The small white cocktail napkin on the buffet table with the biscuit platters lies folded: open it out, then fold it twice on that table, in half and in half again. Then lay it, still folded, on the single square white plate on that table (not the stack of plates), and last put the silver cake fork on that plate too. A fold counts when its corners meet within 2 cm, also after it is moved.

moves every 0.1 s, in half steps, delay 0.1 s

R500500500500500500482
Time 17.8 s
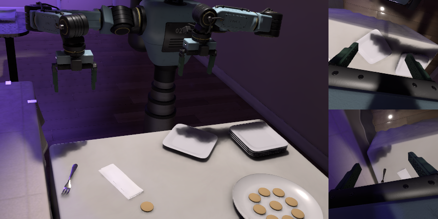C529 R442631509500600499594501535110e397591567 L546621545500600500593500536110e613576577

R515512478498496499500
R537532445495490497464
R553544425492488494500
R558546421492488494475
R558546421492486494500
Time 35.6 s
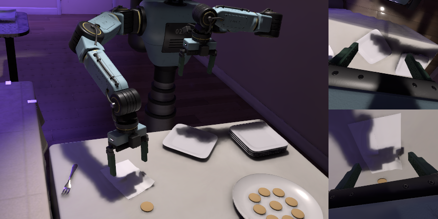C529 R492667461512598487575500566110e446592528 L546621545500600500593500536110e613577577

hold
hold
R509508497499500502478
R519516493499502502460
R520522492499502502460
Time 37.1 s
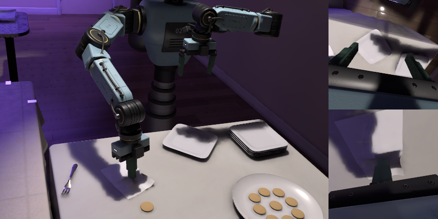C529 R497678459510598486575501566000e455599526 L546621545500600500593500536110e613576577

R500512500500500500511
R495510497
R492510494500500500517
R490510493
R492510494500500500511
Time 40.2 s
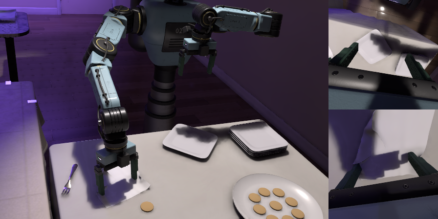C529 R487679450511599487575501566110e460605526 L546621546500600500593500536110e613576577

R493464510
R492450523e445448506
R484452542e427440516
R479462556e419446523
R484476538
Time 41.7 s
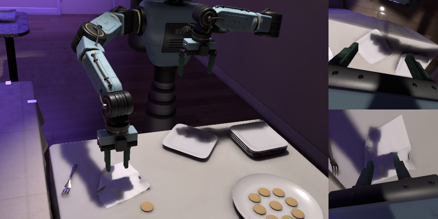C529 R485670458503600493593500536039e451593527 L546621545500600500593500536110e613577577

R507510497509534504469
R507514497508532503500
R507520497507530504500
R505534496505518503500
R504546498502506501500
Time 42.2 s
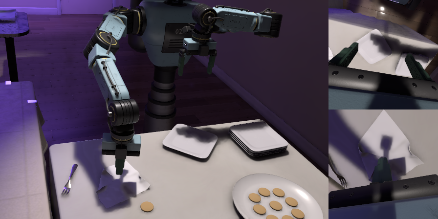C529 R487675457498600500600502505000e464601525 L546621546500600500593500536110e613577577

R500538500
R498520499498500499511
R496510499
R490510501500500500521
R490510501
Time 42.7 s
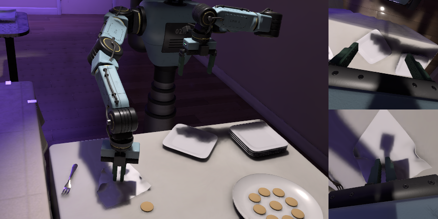C529 R486679457498600500600502504022e464604525 L545621546500600500593500536110e613577577

R490510501502498501511
R486510500
R490510501500500500511
R484510502500500500500e491496499
R489510502500498500511
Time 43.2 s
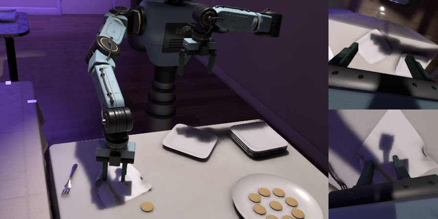C529 R483679457499600500600501504044e462603525 L545621546500600500593500536110e613577577

R484510502
R489510502
R489510502502500501500
hold
hold
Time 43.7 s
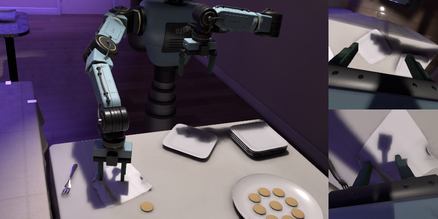C529 R481679457500600500600500505055e461603525 L546621546500600500593500536110e613577577

hold
R490510501501500503508
R486510500501500503519
R483510500
R489510502502498501514
R487510501
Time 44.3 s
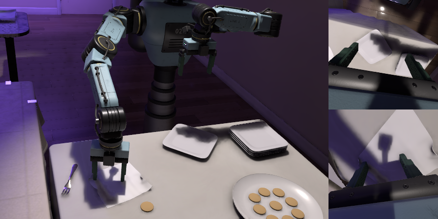C529 R479679457499600500600501504074e460603526 L545621546500600500593500536110e613577577

R489510502502500501511
R484510502
R487510501502498501510
R483510500
R487510501
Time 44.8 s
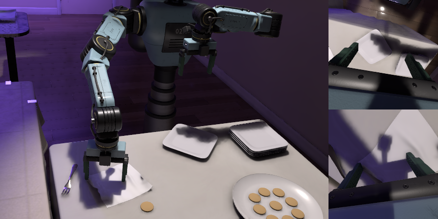C529 R476679456500600500600500505106e458603526 L546621546500600500593500536110e613577577

R487510501
R489508502
R492498502
R494486501
R502468504500496500500
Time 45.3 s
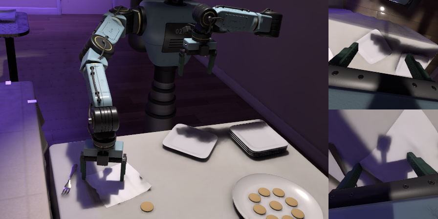C529 R474679457499600501600501505106e457602526 L546621545500600500593500536110e613577577

R509456511498492499500
R514462514498482499500
R518476517500472500503e485470504
R520482521501468498500
R523482523501468498500
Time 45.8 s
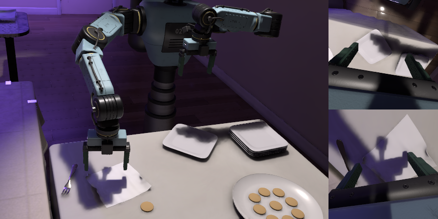C529 R477671459499600500598501518109e451595527 L545621545500600500593500536110e613576577

R522482525501468498500
R522482522500470500500
R513488513500482500500
hold
hold
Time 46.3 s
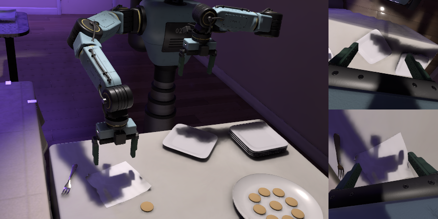C529 R482666465500600500590500543109e447590528 L546621546500600500593500536110e613576577

hold
R491512503500486500482
R481526507499472502463
R479536505499472502500
R485540504500476500500
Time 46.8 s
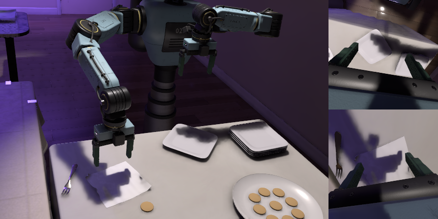C529 R480669466499600500585501552091e446592528 L546621545500600500593500536110e613576577

R491542503500486500500e502514501
R496542502
R500530500
R500518500
R500508500
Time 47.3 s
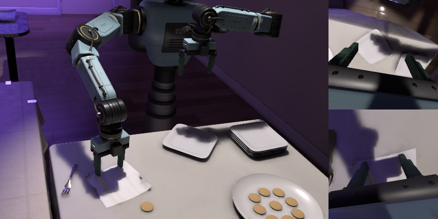C529 R478679466499600500579501562072e446596528 L546621545500600500593500536110e613577577

R498508499500500500513
R495508497
R490508493500500500517
R487508491
R488510492502500501513
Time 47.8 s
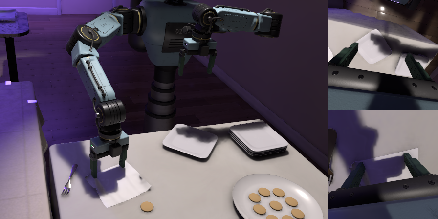C529 R477679465500600499579501562097e446597528 L546621546500600500593500536110e613577577

R487510491
R490510493500500500500
hold
R492510497
hold
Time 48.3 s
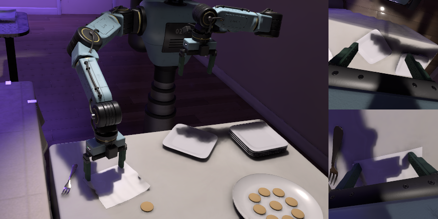C529 R475679463500600499579501562110e447598528 L546621546500600500593500536110e613577577

hold
R494508501
R494506508
R495504518
R498504532
R501504544
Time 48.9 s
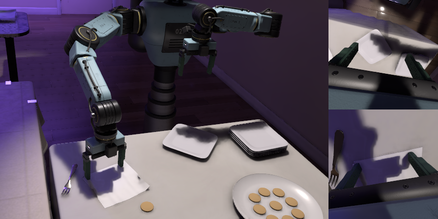C529 R474679467500600499579501561110e443596529 L546621546500600500593500536110e613577577

R503504550503500499500
R503504550
R501504549
R501504552
R501504552
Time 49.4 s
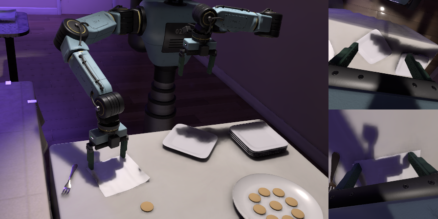C529 R475679479500600499579501562110e433593533 L546621545500600500593500536110e613577577

R502504547
R502504530
hold
R499504504
hold
R500498500500500500500
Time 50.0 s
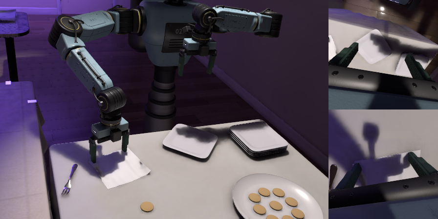C529 R476679485500600499579501562110e429592535 L546621545500600500593500536110e613577577

R499490502
R501480503
R503466499
R509456494503502499500
R522452486
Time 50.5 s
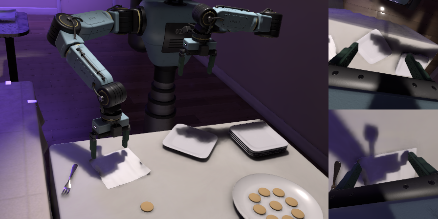C529 R476674485500600499579500561110e428591536 L546621545500600500593500536110e613577577

R532456478501502498500
R523474484500502500500
hold
hold
hold
R508504481502472501485
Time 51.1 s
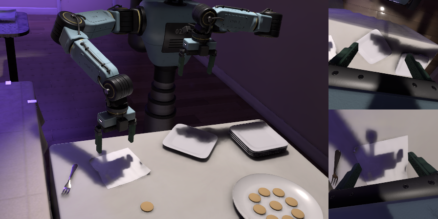C529 R481666482500600500580500560110e432588534 L545621545500600500593500536110e613577577

R516508465501442503469e543504479
R520510460501432503500
R519510462501432503472
R517510461502432504500
R518508459499432504483
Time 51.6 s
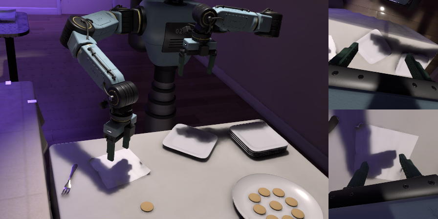C529 R485669473497600501538500593063e445592529 L545621546500600500593500536110e613576577

R520508460501432503500
R519510462501432503482e556516485
R520510460501432503500
R518510459499432504500
R516512465499436504500
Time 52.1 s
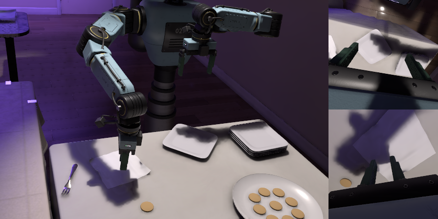C529 R490671462493600499474499597032e460598525 L546621545500600500593500536110e613576577

R513516473501444503500
R508532481499466502500
R505546489
R502538494
R501522498500500500492
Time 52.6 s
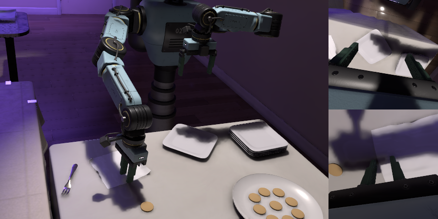C529 R493678457492600497444498583032e469605525 L546621545500600500593500536110e613576577

R498512503
R496512507502500501484
R493512510
R492512512502500501478
R491512513503500502500
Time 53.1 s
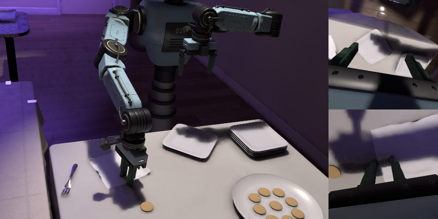C529 R492679458492600497444498583023e468605525 L546621546500600500593500536110e613576577

R494512508503500502492
R494512508505500503500
R494512508505500503500
R494510508
R496508507503500502500
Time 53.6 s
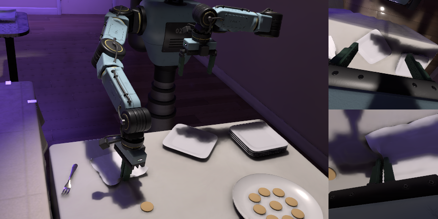C529 R491679459490600500444495583006e468605525 L546621546500600500593500536110e613576577

hold
hold
hold
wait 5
R494506506
R494504506
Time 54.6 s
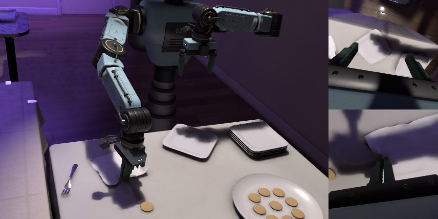C529 R491679459490599500444494583006e468605525 L546621546500600500593500536110e613576577

R495504504
R498504503502500501495
hold
hold
hold
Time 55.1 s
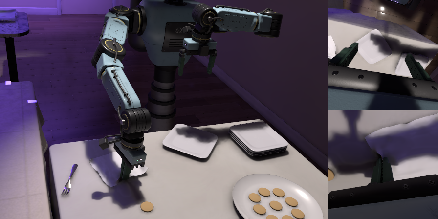C529 R491679460490599501444493583002e467605525 L546621546500600500593500536110e613576577

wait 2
R494480506495502497500e458468501
R488458514490502493500
R483448525492500494500
R479452534495500497500
R472462541490500493500
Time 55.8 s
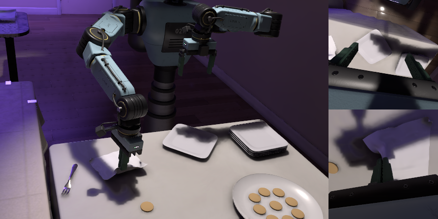C529 R488670464493600494444501583002e451594527 L546621545500600500593500536110e613576577

R465476549480500487500
R463494555473500479500e377480554
R466510557470500477500
R474526550468500476500
R478536540465500474500
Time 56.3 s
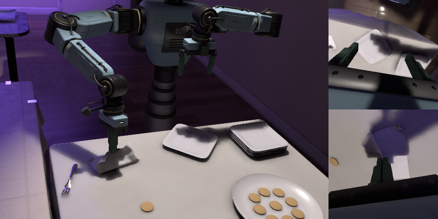C529 R479668477508596472447528580002e425590538 L546621545500600500593500536110e613577577

R484544530464500475500
R491544520467500478510
R497524512478500485508
R497502508492500494508
R496494507
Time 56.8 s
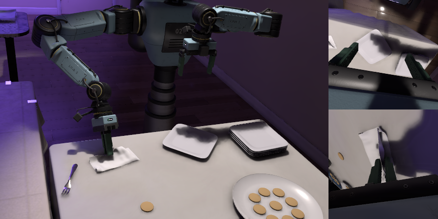C529 R476677483525582448455557569010e409598551 L545621545500600500593500536110e613577577

R494492506
R491492513
R489492517
R492484512
R498476503500498500506
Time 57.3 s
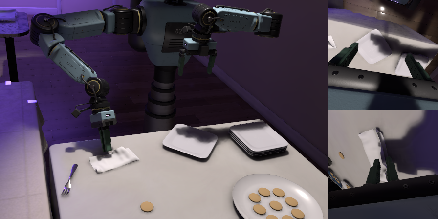C529 R473675486524582448455557569015e406598555 L546621545500600500593500536110e613577577

R499468494505500503500
R501466488510500507520
R502478482518500512500
R502494479527500518519
R503502478530500520500e554476445
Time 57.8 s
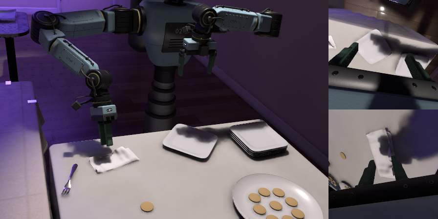C529 R473668483517590460450543575052e409594551 L546621546500600500593500536110e613577577

R504500476530500520520e559476445
R502500475532500521500e565478447
R502500475532498521520
R502500475530498520500
R503498478528500519500
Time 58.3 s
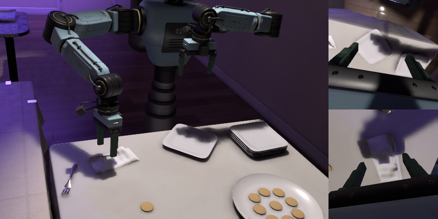C529 R474668476499599488444509582088e428590536 L546621545500600500593500536110e613577577

R502498487517500514500
R501500496
hold
R498500499
R500502500500500500480
R503510502501500498500
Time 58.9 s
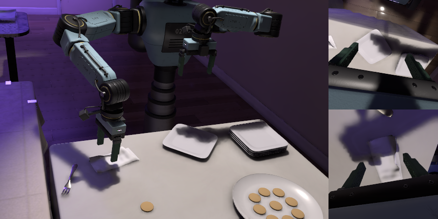C529 R475668475493600495444500583088e434590533 L546621545500600500593500536110e613577577

R507520507503500495461
R509524508503500495500
R508526510503498495470
R509526508503498495500
R508526510505498496475
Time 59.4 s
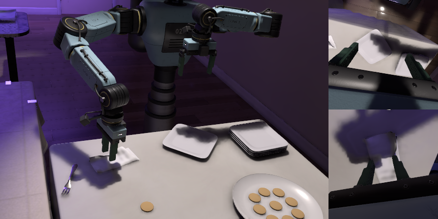C529 R476673476496600498443499582035e434593533 L546621545500600500593500536110e613577577

R508526510505498496500
R509526508503498495500
R507520504
R502514501500500500503
R499510502
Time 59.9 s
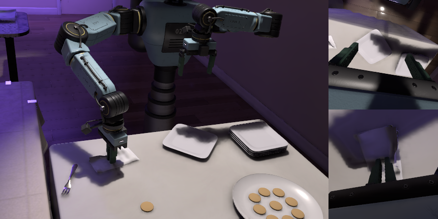C529 R478679479500600501442499582009e435596532 L546621545500600500593500536110e613577577

R498510503500500500513e501498498
R496508507
R494510508500500500511
R492508512
R492508512503500499512
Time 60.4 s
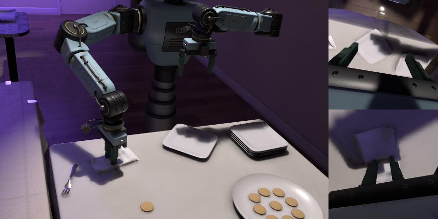C529 R478679480500600500442500582033e433595533 L546621546500600500593500536110e613576577

R491508513
R492510512502500501503
R491508510
R492508509502500501500
R493498507
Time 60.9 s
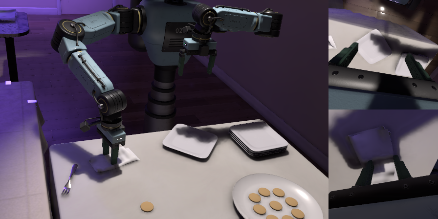C529 R476679482500600500442500582047e431595534 L546621546500600500593500536110e613576577

R494486506
R503462502502504501500
R511446502500510500497
R512460503500532500500e503476499
R508484503502554501494
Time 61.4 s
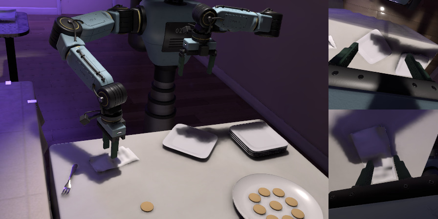C529 R477671483500600501448499585044e430591535 L546621546500600500593500536110e613576577

R511496502502564501500
R512496503499566502497
R513498506499568502500
R514498505500568500497
R514498505500568500500e512492493
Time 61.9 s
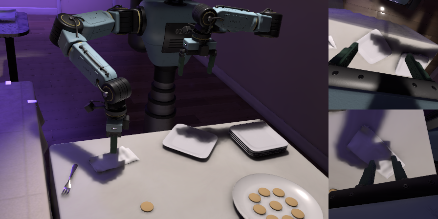C529 R480670484500600501507499600034e431590534 L546621545500600500593500536110e613577577

R516498506502566501497
R516498506502566501500
R514498505499568502497
R514498505499568502500
R515498503500564500500e509490497
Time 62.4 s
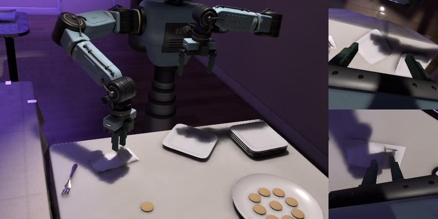C529 R484669485500600501560499580028e433589534 L546621545500600500593500536110e613577577

R511498502500542500500
hold
hold
hold
R502518501
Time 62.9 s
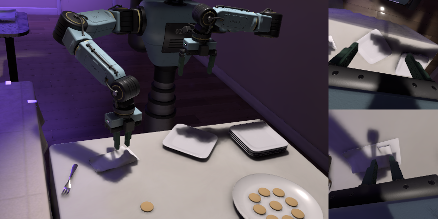C529 R486669486500600500582500558028e434587533 L546621545500600500593500536110e613577577

R503532502
R503532502
R501522498
R495516497
R490512493
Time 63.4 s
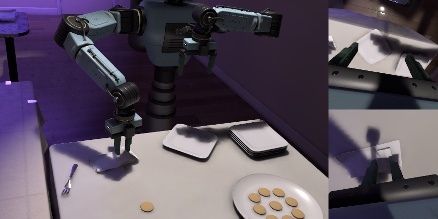C529 R486675486500600501582500558028e436591532 L546621545500600500593500536110e613577577

R487510491
R488512492
R490516493
R492516494
R495512497
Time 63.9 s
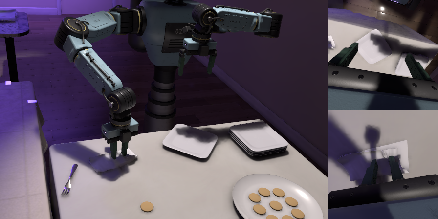C529 R484678484500600501581499558028e435593532 L546621545500600500593500536110e613577577

R498508499
R498510499
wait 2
R499510502500500500504
R501508503500500500512
R502508504
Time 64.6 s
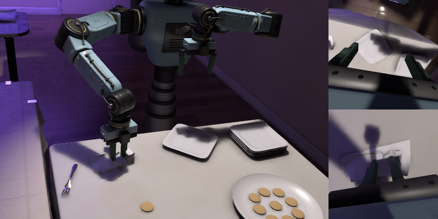C529 R484679484501600500582499558038e435593532 L546621546500600500593500536110e613577577

R504508505502500501508
R507508507
R506508506502500501506
R509508508
R506508506
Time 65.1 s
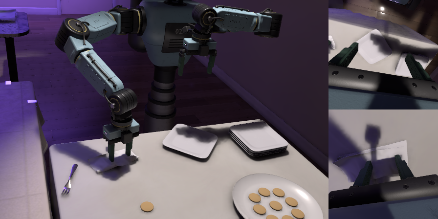C529 R485679485500600500582500558054e436593532 L546621546500600500593500536110e613577577

R506508506
hold
hold
hold
R501496506
R501484506501500498497
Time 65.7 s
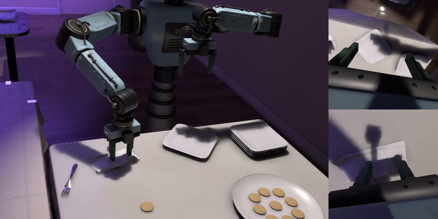C529 R485679485500600500582500558054e436593532 L546621546500600500593500536110e613577577

R505470503e495478504
R512462508500500500489
R524464518
R528474526
R519484518
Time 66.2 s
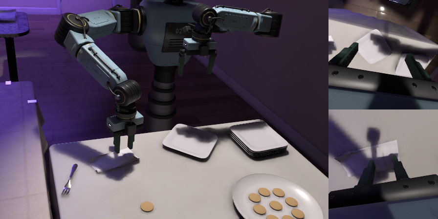C529 R489671488500600500582500558040e435588532 L546621545500600500593500536110e613576577

R507494507
hold
hold
R507518500499500502493
R514536500498502503500
